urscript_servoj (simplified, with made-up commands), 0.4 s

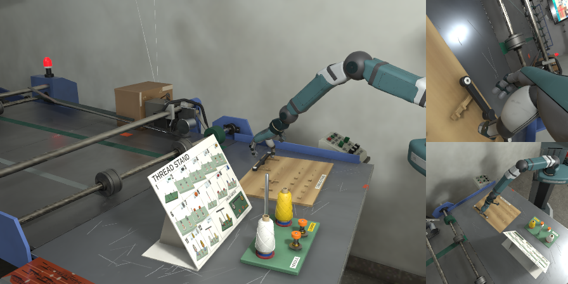R joints 55 64 70 5 -29, 470 -600 75, -17 -27 -95, 84 -54 0, 56, tips 15 11 124, 24 82 125, 7 83 125. Torso joints 803. Base. Camera 1010 1162 757, -17 -93 -32, -98 18 -2
servoj([0.9667, 1.1244, 1.2208, 0.0870, -0.5100])
rq_move(105)
set_thumb([0.015, 0.011, 0.124])
set_index([0.024, 0.082, 0.125])
set_middle([0.007, 0.083, 0.125])
set_torso([0.803])
set_base([0.000, 0.000, 0.0000])

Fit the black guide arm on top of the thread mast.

servoj([1.0082, 1.2377, 1.0079, 0.1710, -0.5591])
set_index([0.024, 0.083, 0.125])
